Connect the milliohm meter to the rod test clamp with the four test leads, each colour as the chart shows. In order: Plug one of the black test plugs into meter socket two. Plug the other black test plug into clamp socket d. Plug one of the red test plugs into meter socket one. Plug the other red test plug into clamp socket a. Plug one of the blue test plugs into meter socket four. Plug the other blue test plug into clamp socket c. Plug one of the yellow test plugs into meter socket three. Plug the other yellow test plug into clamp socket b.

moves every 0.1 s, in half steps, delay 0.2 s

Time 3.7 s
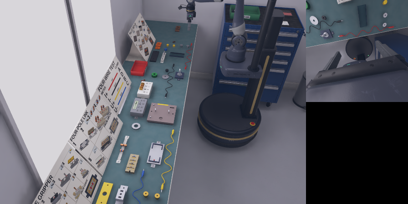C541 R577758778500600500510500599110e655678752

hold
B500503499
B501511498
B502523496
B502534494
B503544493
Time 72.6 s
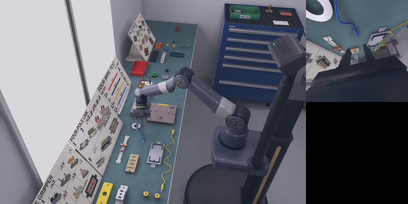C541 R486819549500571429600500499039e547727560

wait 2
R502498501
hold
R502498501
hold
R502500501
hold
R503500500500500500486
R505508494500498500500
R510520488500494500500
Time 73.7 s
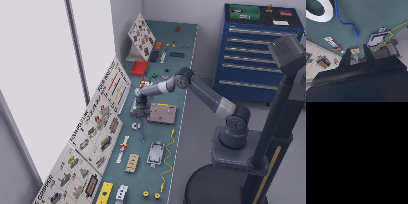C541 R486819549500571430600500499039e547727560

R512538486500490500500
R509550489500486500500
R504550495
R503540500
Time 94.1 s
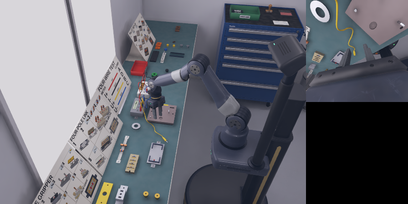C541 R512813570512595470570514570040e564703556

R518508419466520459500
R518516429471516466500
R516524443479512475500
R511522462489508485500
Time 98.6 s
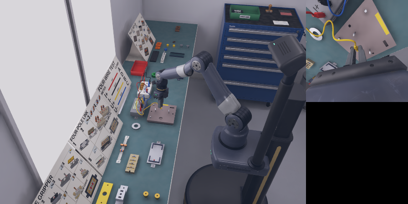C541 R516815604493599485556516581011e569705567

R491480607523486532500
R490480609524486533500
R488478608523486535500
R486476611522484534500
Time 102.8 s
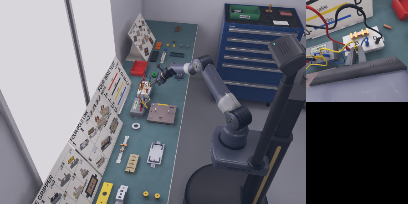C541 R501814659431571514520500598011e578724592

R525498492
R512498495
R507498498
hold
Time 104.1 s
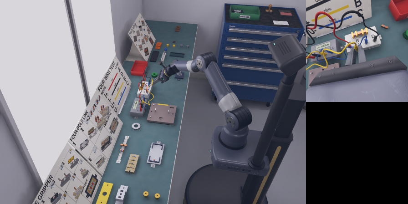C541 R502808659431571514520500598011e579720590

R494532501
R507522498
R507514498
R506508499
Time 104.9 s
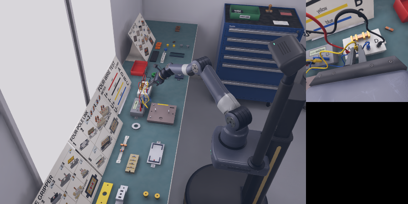C541 R495816660431571514520500598011e575728592

R500502497
R497508497
R498514499
R501514498
R501514498
R500518497
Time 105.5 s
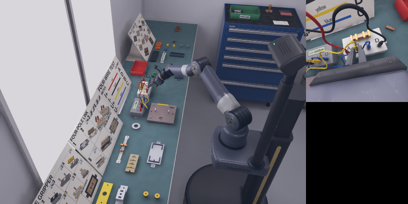C541 R495818660431571514520500598011e574730593

R500524497
R500524497
R500524497
hold
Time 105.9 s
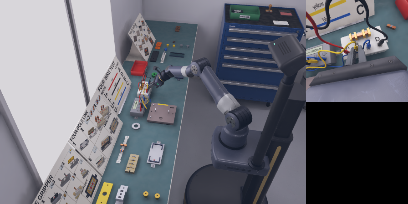C541 R495820660430570514520500598011e574731593

R500506497
R503496497
R503494497
hold
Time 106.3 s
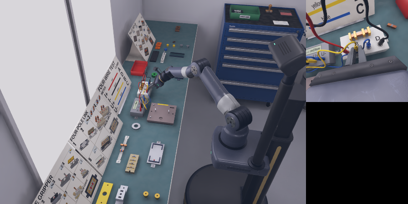C541 R495822660430570514520500598011e574732594

hold
R501496496500500500515
R501496496500500500511
R511488496
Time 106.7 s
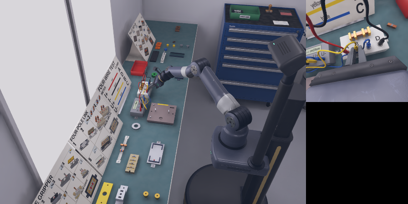C541 R495822660431571514520500598011e574732594

R525476495500500500540
R542458491500500500540
R556446486500500497540
R570442485496498489540
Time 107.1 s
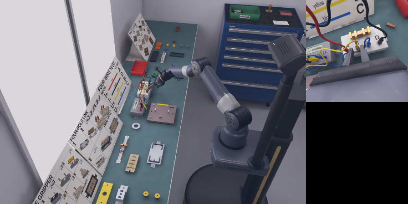C541 R497819659431571514520500598024e575729593

R582440483494498482540
R588446482495500478540
R583456481495500478539
R577462483495500481500
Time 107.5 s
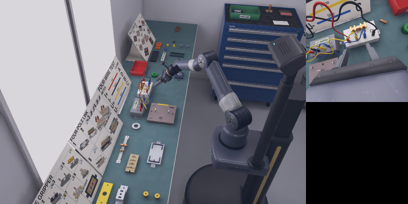C541 R512807657436576512519500598060e584715588

R563470487496500486500
R542480491498500490500
R524488494
R513492497
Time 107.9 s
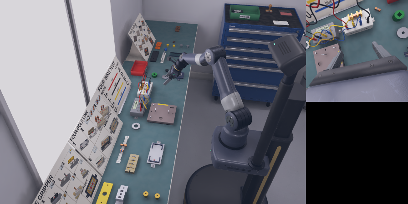C541 R528799654446584511520500598096e591705583

hold
hold
hold
hold
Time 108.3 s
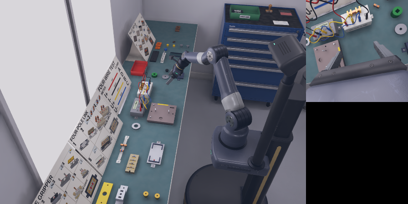C541 R531797653448585510520500598099e592703582

hold
hold
hold
hold
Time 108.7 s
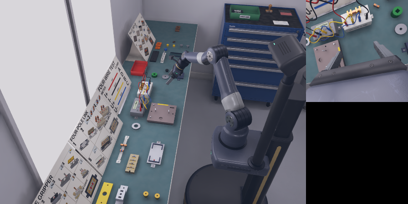C541 R531797653448585510520500598099e592703582

hold
hold
hold
hold
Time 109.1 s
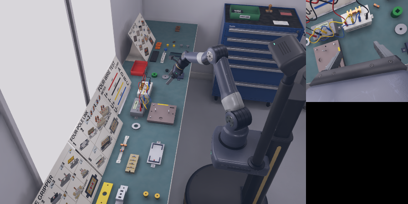C541 R531797653448585510520500598099e592703582

done
